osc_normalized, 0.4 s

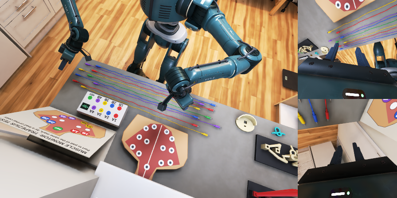R 601 -238 954, 62 -33 -72, 71 61 34, 33. L 449 372 1045, -21 23 -95, -42 -90 -13, 53. Base. Camera 747 370 1632, -36 -18 -92, -58 81 6

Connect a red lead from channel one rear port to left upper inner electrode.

[-0.040, 0.071, -0.146, -0.157, 0.116, -0.217, 0.73, -0.092, 0.192, -0.192, 0.176, 0.226, -0.371, 0.73, 0.000, 0.000, 0.000]
